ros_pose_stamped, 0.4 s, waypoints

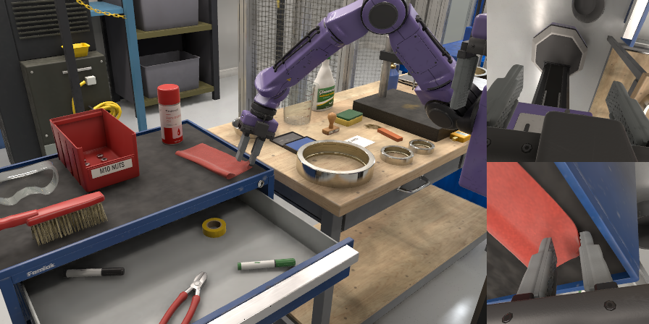R 400 -616 150, 36 -7 -93, -83 43 -36, 28. L 424 -15 474, 0 0 -100, 0 -100 0, 94. Camera 1040 226 683, -53 -71 -46, -80 60 0
right_pose: {position: {x: 0.4000, y: -0.6162, z: 0.1502}, orientation: {x: -0.520, y: 0.833, z: -0.128, w: 0.138}}
right_gripper: {position: 0.0279}
left_pose: {position: {x: 0.4240, y: -0.0147, z: 0.4737}, orientation: {x: 1.000, y: 0.000, z: 0.000, w: 0.000}}
left_gripper: {position: 0.0940}

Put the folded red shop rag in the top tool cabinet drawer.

right_pose: {position: {x: 0.4000, y: -0.6152, z: 0.1886}, orientation: {x: -0.411, y: 0.901, z: -0.087, w: 0.111}}
right_gripper: {position: 0.0349}
left_pose: {position: {x: 0.4234, y: -0.0146, z: 0.4737}, orientation: {x: 1.000, y: 0.000, z: 0.000, w: 0.000}}
